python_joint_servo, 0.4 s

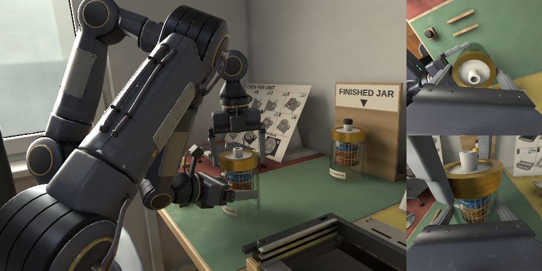R joints -34 59 13 128 -137 85 -25, 450 37 65, 96 8 -27, 9 -100 0, 95. L joints -39 34 -15 90 -10 66 96, 454 37 139, 0 0 -100, 91 -42 0, 103. Torso joints 455. Camera 104 -551 368, 40 89 -23, 90 -42 -9
right.servo_j([-0.600, 1.025, 0.224, 2.233, -2.386, 1.489, -0.436])
right.gripper.move(0.095)
left.servo_j([-0.689, 0.594, -0.268, 1.571, -0.178, 1.150, 1.673])
left.gripper.move(0.103)
torso.move(0.455)

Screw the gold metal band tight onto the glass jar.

right.servo_j([-0.599, 1.024, 0.225, 2.233, -2.387, 1.488, -0.437])
right.gripper.move(0.086)
left.servo_j([-0.736, 0.605, -0.335, 1.566, -0.137, 1.151, 1.935])
left.gripper.move(0.080)
